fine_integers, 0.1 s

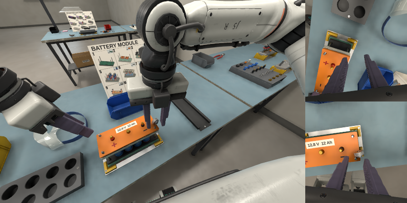R 324 -84 139, 0 0 -100, -7 -100 0, 37. L 361 137 146, 13 -22 -97, 76 65 -4, 41. Base. Camera 148 -22 426, 68 -20 -71, -28 -96 0
32377,-8403,13894,31393,-1175,35,3669,36116,13722,14650,12150,26554,-2141,4091,0,0,0

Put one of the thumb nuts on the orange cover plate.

32376,-8437,13884,31438,-1197,18,3669,36964,19213,14301,11678,27064,-1829,3791,-4,6,3
